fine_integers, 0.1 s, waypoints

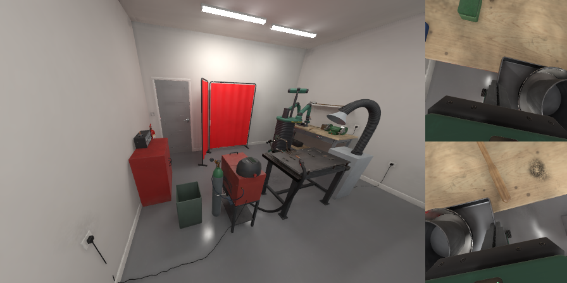R 504 -126 94, 25 0 -97, 0 -100 0, 3. L 504 121 96, 25 1 -97, 0 -100 -1, 3. Base. Camera -2634 -2353 850, 24 89 -39, 97 -26 2
50356,-12580,9364,-31124,-11,-3995,276,50389,12116,9564,-31093,-39,-4000,276,0,0,0

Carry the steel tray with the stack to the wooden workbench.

50170,-12252,9668,-31156,159,-4108,27,50066,11908,9964,-31176,239,-4151,21,2463,3,0
